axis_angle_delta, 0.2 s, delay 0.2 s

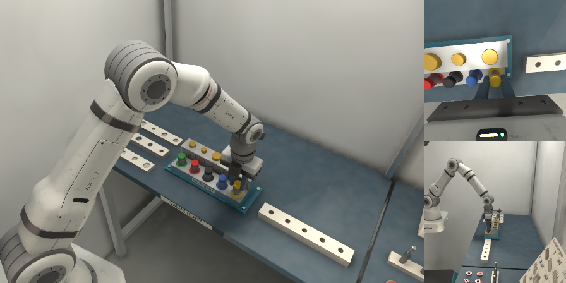R 541 -241 83, 1 0 -100, -16 -99 0, 25. Base. Camera -104 -415 850, 68 28 -67, 42 -90 5

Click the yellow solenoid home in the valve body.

position: 0.0 0.0 -0.7; gripper: 0.0
base: 0.0 0.0 0.0
